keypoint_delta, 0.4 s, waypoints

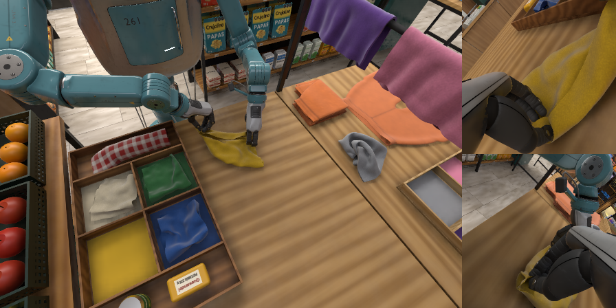R -78 547 451, 0 100 0, 91 0 42, 0, tips 12 42 123, 17 53 125, 3 52 124. L 93 616 464, 0 100 1, -5 -1 100, 17, tips 15 -37 122, 21 -68 124, 4 -70 124. Base. Camera 1379, 3 85 53, 100 -4 0

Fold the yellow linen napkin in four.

R500500500496500498504500502t507522491i502485493m501493496 L499502499501500513501502498t500505502i500495501m500500501 B500500500
